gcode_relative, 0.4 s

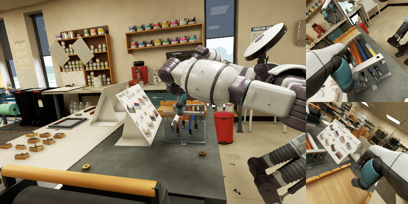R 647 -168 259, 21 14 -97, 81 53 25, 36, tips 21 30 153, 30 86 154, 6 86 154. L 606 380 139, 1 -3 -100, 0 100 -3, 7, tips 24 -38 132, 27 -75 135, 9 -55 79. Base. Camera 495 1222 401, 28 -93 -22, -96 -27 -8

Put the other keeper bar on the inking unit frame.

T1 G91 G1 X0.0 Y0.0 Z0.0 A0.0 B0.0 C0.0 S35.9
T2 G91 G1 X-1.4 Y-0.1 Z-2.8 A-1.0 B1.0 C1.3 S0.0
